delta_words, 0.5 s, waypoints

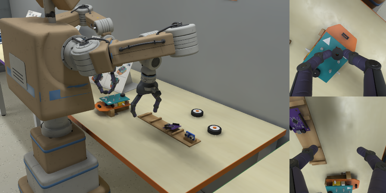R 8 509 1063, -7 99 12, -88 0 -48, 80, tips 0 -49 146, 0 48 147. L -185 500 1278, -5 98 -19, -97 -1 23, 20, tips 0 18 146, 0 -19 147. Base. Camera 613, 0 38 92, 100 -1 0

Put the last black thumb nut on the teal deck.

R right 0 open 1t500500500i500500500 L right 3 down 15 near 5 tipaway 0 close 15t500497499i500506498 B500500500
